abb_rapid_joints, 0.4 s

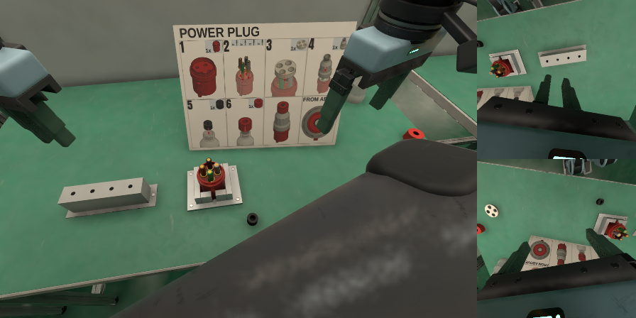R joints 28 122 20 135 127 -81 48, 312 -317 235, 0 0 -100, 0 100 0, 110. L joints 131 28 -83 96 104 -101 28, 490 110 230, 0 0 -100, 67 74 0, 22. Torso joints 407. Camera 178 -35 453, 52 -28 -81, -48 -88 0
T_ROB_R: MoveAbsJ [27.7,122.2,20.0,135.4,127.0,-80.5,47.8], vmax, fine, tool0;
T_ROB_R: g_MoveTo 110.0;
T_ROB_L: MoveAbsJ [131.0,28.1,-83.4,96.1,104.2,-101.5,28.3], vmax, fine, tool0;
T_ROB_L: g_MoveTo 22.4;
Set_torso [407.1];

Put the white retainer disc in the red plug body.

T_ROB_R: MoveAbsJ [41.8,109.8,5.2,133.4,118.2,-91.6,42.0], vmax, fine, tool0;
T_ROB_R: g_MoveTo 99.0;
